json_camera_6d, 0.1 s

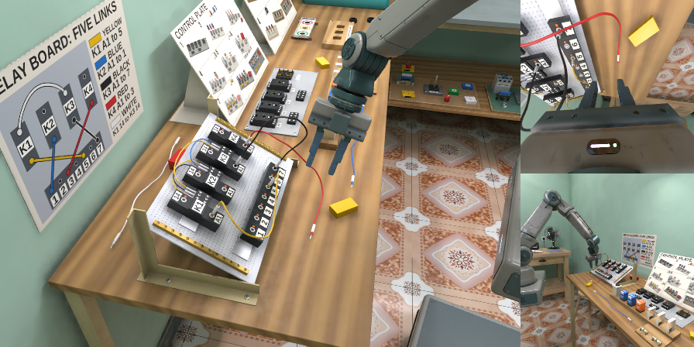R 122 -18 900, -32 90 31, 94 35 -5, 36. Base. Camera 708, -1 -77 -64
{"arm": {"position": [0.122, -0.018, 0.900], "rotation": [0.149, -0.274, 0.950, 0.936, 0.348, -0.046], "gripper": 0.036}, "base": [0.000, 0.000, 0.000]}

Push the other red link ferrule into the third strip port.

{"arm": {"position": [0.125, 0.010, 0.914], "rotation": [0.276, -0.017, 0.961, 0.890, 0.384, -0.248], "gripper": 0.036}, "base": [0.000, 0.000, 0.000]}
